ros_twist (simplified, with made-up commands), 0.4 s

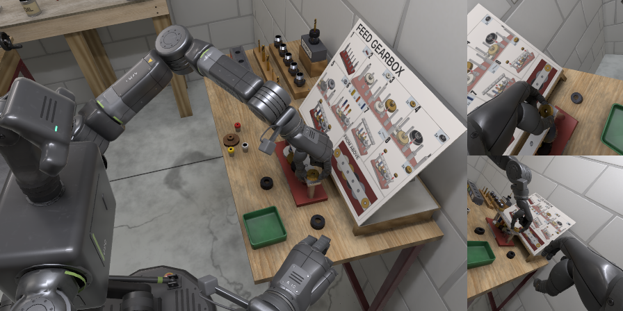R 517 -190 165, 37 34 -86, 64 58 50, 51, tips 15 14 124, 23 79 126, 6 79 125, -10 40 66, -21 39 59. L 600 53 110, 0 1 -100, -90 43 0, 11, tips 16 -29 124, 15 -67 125, 6 -44 66, -10 -40 59, -21 -39 53. Base. Camera 404 -448 782, 2 67 -74, 98 -14 -10

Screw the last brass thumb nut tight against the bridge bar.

right_twist: {linear: {x: 0.001, y: 0.000, z: -0.001}, angular: {x: 0.00, y: 0.00, z: 0.00}}
right_gripper: {position: 0.051}
right_thumb: {thumb_x: 0.000, thumb_y: 0.000, thumb_z: 0.000}
right_index: {index_x: 0.000, index_y: 0.000, index_z: 0.000}
right_middle: {middle_x: 0.000, middle_y: 0.000, middle_z: 0.000}
right_ring: {ring_x: 0.000, ring_y: 0.000, ring_z: 0.000}
right_little: {little_x: 0.000, little_y: 0.000, little_z: 0.000}
left_twist: {linear: {x: 0.002, y: 0.001, z: 0.000}, angular: {x: 0.01, y: -0.01, z: -1.59}}
left_gripper: {position: 0.000}
left_thumb: {thumb_x: 0.000, thumb_y: 0.000, thumb_z: 0.000}
left_index: {index_x: 0.001, index_y: 0.002, index_z: 0.000}
left_middle: {middle_x: 0.000, middle_y: 0.000, middle_z: -0.006}
left_ring: {ring_x: 0.000, ring_y: -0.003, ring_z: -0.006}
left_little: {little_x: -0.001, little_y: -0.003, little_z: -0.004}
cmd_vel: {linear: {x: 0.000, y: 0.000}, angular: {z: 0.000}}
